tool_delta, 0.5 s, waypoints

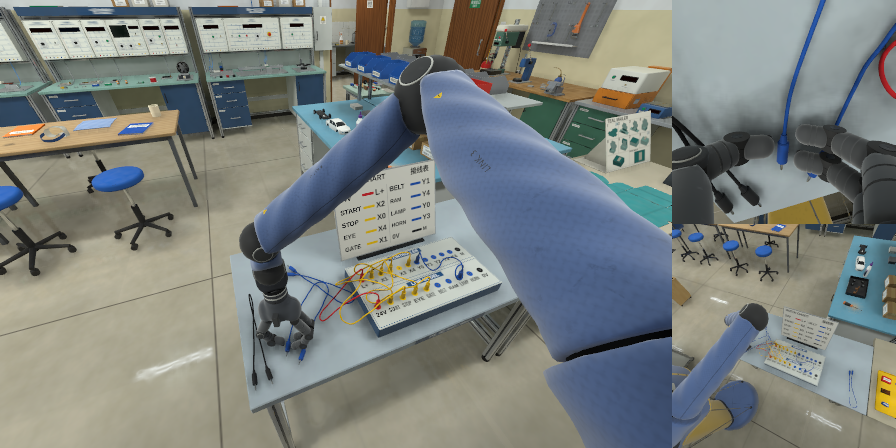R -134 748 400, 10 98 -18, 99 -10 0, 20, tips 0 -22 158, 15 21 160, -15 21 160. Base. Head -2 38. Camera 752, 0 62 78, 100 0 0

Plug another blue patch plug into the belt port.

R500500501500500500488t500506501i500492500m500492501
